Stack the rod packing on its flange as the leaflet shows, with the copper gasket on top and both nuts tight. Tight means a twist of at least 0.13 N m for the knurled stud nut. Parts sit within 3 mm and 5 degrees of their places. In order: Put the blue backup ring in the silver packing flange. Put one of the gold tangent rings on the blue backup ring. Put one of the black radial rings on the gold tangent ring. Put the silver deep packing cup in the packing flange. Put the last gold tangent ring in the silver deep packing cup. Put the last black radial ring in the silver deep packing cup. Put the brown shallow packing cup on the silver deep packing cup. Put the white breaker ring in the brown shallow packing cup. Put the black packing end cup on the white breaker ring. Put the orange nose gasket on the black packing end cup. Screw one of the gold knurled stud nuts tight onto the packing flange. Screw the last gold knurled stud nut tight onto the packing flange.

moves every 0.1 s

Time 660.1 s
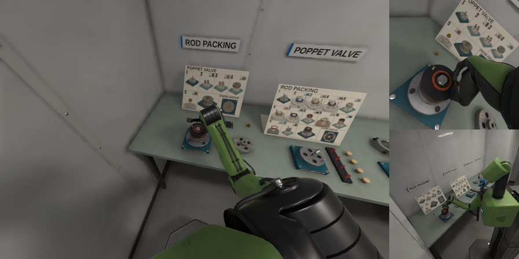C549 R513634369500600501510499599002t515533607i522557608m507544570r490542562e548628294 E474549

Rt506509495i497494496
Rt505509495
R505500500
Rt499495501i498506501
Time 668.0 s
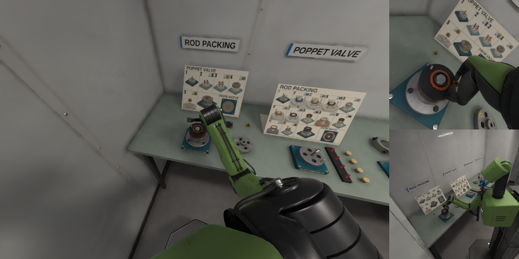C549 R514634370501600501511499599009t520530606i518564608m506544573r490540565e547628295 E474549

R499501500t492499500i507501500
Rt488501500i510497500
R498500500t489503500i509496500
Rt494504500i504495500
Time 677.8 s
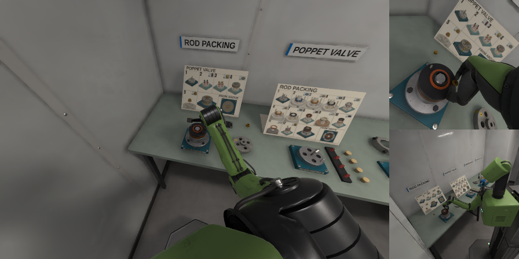C549 R514634369501600501511499599009t519530606i518564608m506544573r490540565e547628294 E474549

Rt488501500i510497500
R498500500t489503500i509496500
Rt494504500i504495500
Rt502508499i499492498
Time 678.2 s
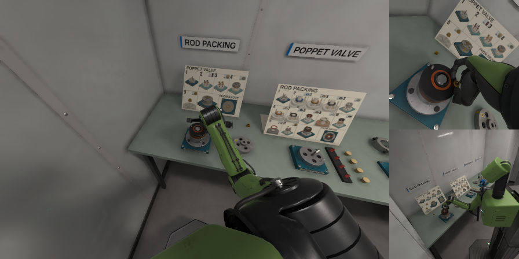C549 R513635369501600501511499599006t506532607i529561608m506544573r490540565e547628294 E474549

Rt507511497i495490496
R500500500t508509497i494491496
hold
Rt507507497i496494497
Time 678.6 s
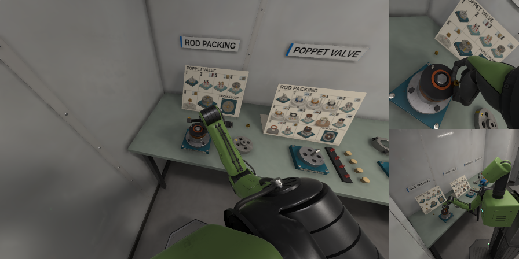C549 R514635369500600501511499599001t509534607i526556607m506544573r490540565e548628294 E474549

Rt508508496i496495496
Rt509508496
Rt508508495i496495496
Rt506508495
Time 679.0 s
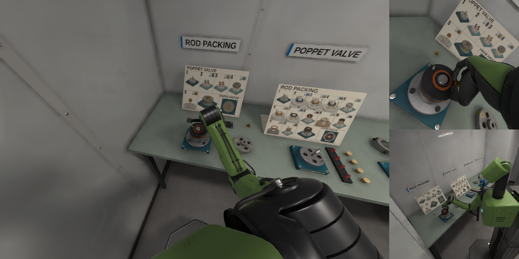C549 R514635369500600501510499599002t515533607i523557608m506544573r490540565e548628294 E474549

Rt506508495i497494497
R504500501
Rt499497501i497504501
Rt499493502i498507501
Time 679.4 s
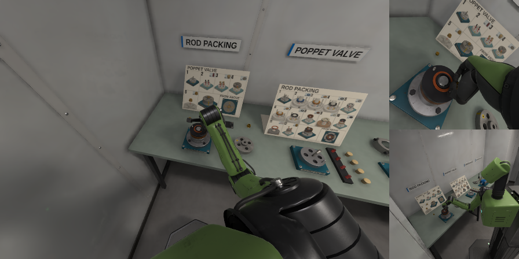C549 R514635370501600501510499599000t522537605i520555607m506544573r490540565e549628294 E474549

Rt499492501i498510501
Rt497496500i500506500
R498500500t493499500i505502500
R497500500t489501500i509498500
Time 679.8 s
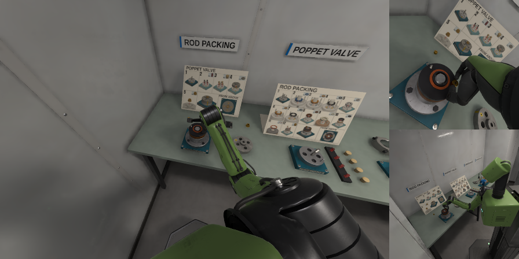C549 R514635369501600501511499599010t520529606i518565608m506544573r490540565e547628294 E474549

R498500500t488502500i511496500
Rt492503500i506495500
Rt498506500i500494499
Rt504510498i495491497
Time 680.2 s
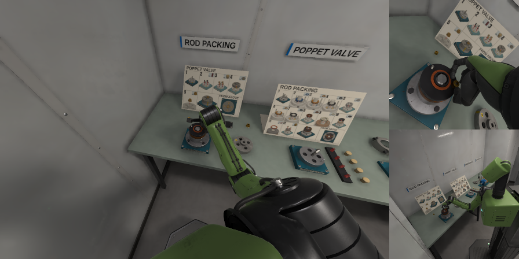C549 R513635369500600501511499599004t507532607i529559608m506544573r490540565e547628294 E474549

R500500500t507511497i494490496
Rt508509497
Ri497494497
Rt507508496
Rt508508496i496495496
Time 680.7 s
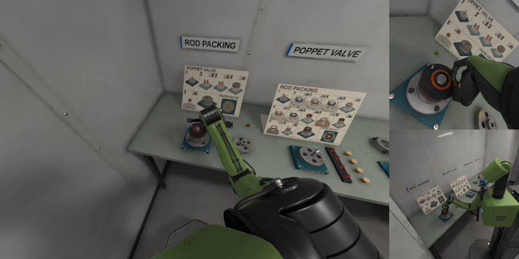C549 R514635369500600501511499599000t509534607i526555607m506544573r490540565e548628294 E474549

hold
Rt508508496
Ri496494496
Rt505508495
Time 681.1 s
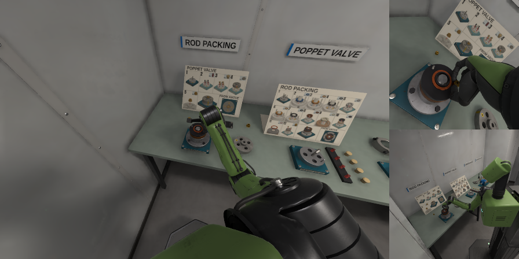C549 R514635369500600501510499599002t515533607i524557608m506544573r490540565e548628294 E474549

hold
Rt498499499i500504501
Rt497497499i502507500
R504500500t496497500i502507501
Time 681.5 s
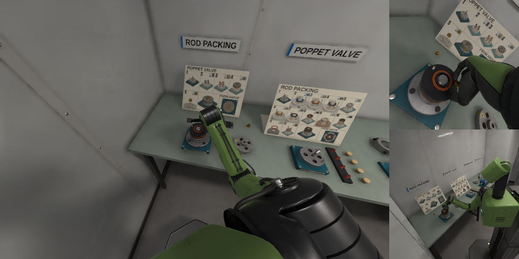C549 R514635369501600501511499599005t516532607i522560608m506544573r490540565e548628294 E474549

Rt495499499i503504500
R499500501t494500500i505500501
Rt493501500i506497500
Rt494502500
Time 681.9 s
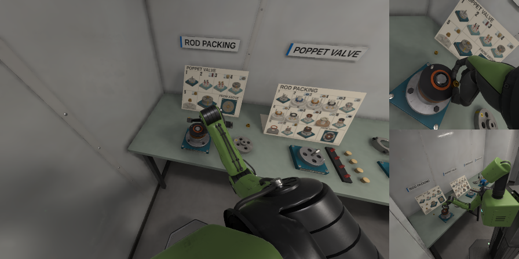C549 R514635369501600501511499599008t510530607i527563608m506544573r490540565e548628294 E474549

Rt498504499i500495499
Rt504508498i497492498
Rt507511497i494490496
Rt508509498
